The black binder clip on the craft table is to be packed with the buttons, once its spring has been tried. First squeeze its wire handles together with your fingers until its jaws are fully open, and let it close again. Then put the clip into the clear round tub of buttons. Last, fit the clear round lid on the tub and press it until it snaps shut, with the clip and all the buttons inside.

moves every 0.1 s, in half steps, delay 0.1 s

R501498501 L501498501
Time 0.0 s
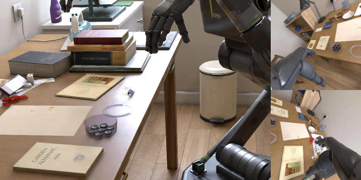C521 R450568639500600500416500446096t515488623i521606624m504606625r487607622l472604602e475559720 L516576532500600500584500554096t515512623i521394624m504394625r487393622l472396602e587586534

Lt507496501i500497499m500499500
Lt537474501i501491496m500491499r500496499
Lt557443487i503475486m500478495r499487495l497496497
Lt549419467i505470479m500461483r497472485l494491493
Lt509413453i504473478m500465479r496470480l490484486
Lt485440464l491484485
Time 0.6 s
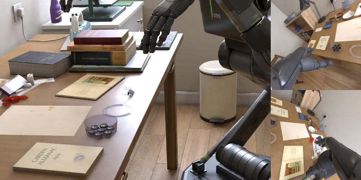C521 R450568639500600500416500446096t515488623i521606624m504606625r487607622l472604602e475559720 L516577532500600500584500554073t574459612i524373613m504369619r486378616l469393601e587586534

Lt480470482i501495495m500492492r498491492l495492492
Li501499499m501498498l498497497
Li499517509m501511509r500504504l499500499
Lt502502502i498541510m501537517r501524513l501509505
Lt503504503i497551501m500553510r503547513l504529510
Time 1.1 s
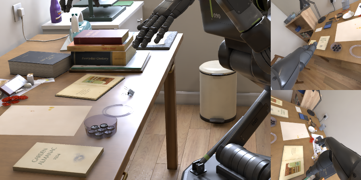C521 R450568639500600500416500446096t515488623i521606624m504606625r487607622l472604602e475559720 L516576532500600500584500554026t559399576i526365607m505350606r483358601l461381590e587586534

Lt503504503i498537492m500551497r503549502l506542503
Lt504503501m500530493r502535494l505535496
Lr501517494l502519494
Lt502502501m500504498r500507497
Li500501499r500504498l501504498
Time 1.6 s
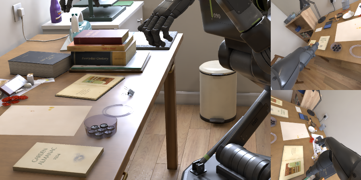C521 R450568639500600500416500446096t515488623i521606624m504606625r487607622l472604602e475559720 L516577532500600500584500554000t564403579i523419606m505414612r487418608l468428593e587586534

L500502508500502500500e501496499
L494506522500508497500e504490496
L488516543501514493500e503484494
L481526563502522489500e498480496
L476534578504526487500e494476497
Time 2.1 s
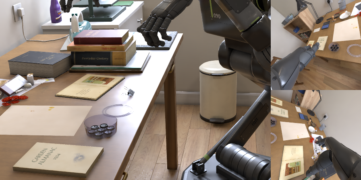C521 R450568639500600500416500446096t515488623i521606624m504606625r487607622l472604602e475559720 L515578536503600500587498550000t564405580i523420605m505416611r487422606l469431591e588585534

L473536586504530487500e490468496
L473538586504530487500e487464496
L473538586504530487500e477466501
L475536585504528487500e464482513
L473538586505530486500e449500524
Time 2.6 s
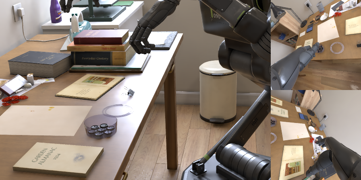C521 R450568639500600500416500446096t515488623i521606624m504606625r487607622l472604602e474559720 L508589558516599500596484525000t565405580i523420605m505416611r487422606l469432591e583576534

L473538586505530486500
L473538586502530486500
L475538585502528486500
L473538586504528487500
L476538583504528487500
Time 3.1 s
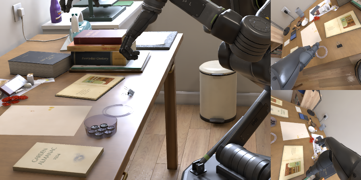C521 R450568639500600500416500446096t515488623i521606624m504606625r487607622l472604602e475559720 L501599579529596497596471500000t565405580i523420605m505416611r487422606l469432591e568579543

L476538581502526489500
L480542570502518491500
L483544560501510496500
L487546550501506499500
L490546544
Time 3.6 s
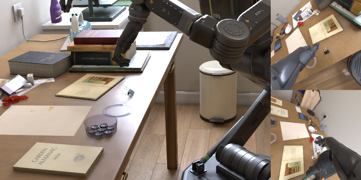C521 R450568639500600500416500446096t515488623i521606624m504606625r487607622l472604602e475559720 L496608596536593494592464484000t565405580i523420605m505416611r487422606l469432591e559583551

L491540537
L494528527
L498514514
L500506506
hold
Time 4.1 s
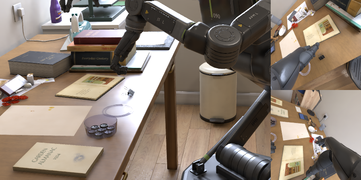C521 R450568639500600500416500446096t515488623i521606624m504606625r487607622l472604602e475559720 L493617604536593493592464483000t565405580i523420605m505416611r487422606l469432591e556588556

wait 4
L504496498
hold
L504496498
hold
hold
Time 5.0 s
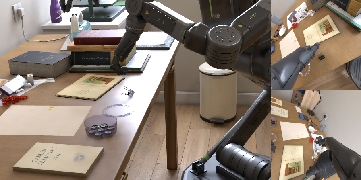C521 R450568639500600500416500446096t515488623i521606624m504606625r487607622l472604602e475559720 L493617604536593494592464483000t565405580i523420605m505416611r487422606l469432591e556588556

L503498500
L502508504
L502520510
L502534515500502500500
L502540518
L502540515
L502536510
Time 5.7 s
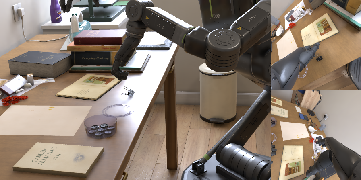C521 R450568639500600500416500446096t515488623i521606624m504606625r487607622l472604602e475559720 L493624607536593493592464482000t565405580i523420605m505416611r487422606l469432591e556592558

L502530504
L501528501500502500500e504508501
L500526500500502497500
L500530500500500492500
L500538500498500485500
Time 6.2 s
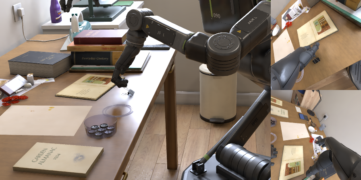C521 R450568639500600500416500446096t515488623i521606624m504606625r487607622l472604602e475559720 L492630608535593493592464482000t565405580i523420605m505419608r487422606l469432591e557594558

L503546500496500478500m500494506
L507548498496500478500m501490508
L511548497496500478500m501487510
L517542496m501486511
L520536496499500483500m501484512
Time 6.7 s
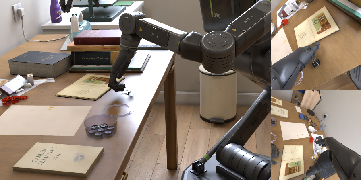C521 R450568639500600500416500446096t515488623i521606624m504606625r487607622l472604602e474559720 L490634609542590491589457483000t565405580i523420605m505424604r487422606l469432591e553593563

Lm501483512
Lm501482512
Lm501481511
hold
L517534496m501481509
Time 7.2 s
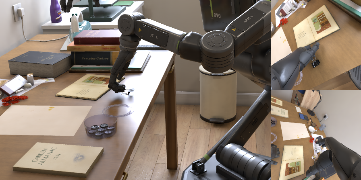C521 R450568639500600500416500446096t515488623i521606624m504606625r487607622l472604602e474559720 L490634609542590491589457483000t565405580i523420605m505422607r487422606l469432591e553593563

hold
L517536496m501480509
L517540496
L517544496499500483500m501479508
L517548496
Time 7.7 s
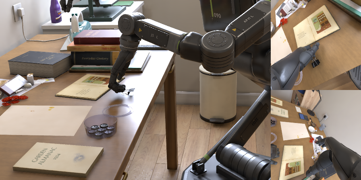C521 R450568639500600500416500446096t515488623i521606624m504606625r487607622l472604602e475559720 L490634609541591490589458483000t565405580i523420605m505422607r487422606l469432591e553593563

L517550496500500482500m501478508
L517550496m501477509
L517548496500500482500m501475510
hold
Lm501473511
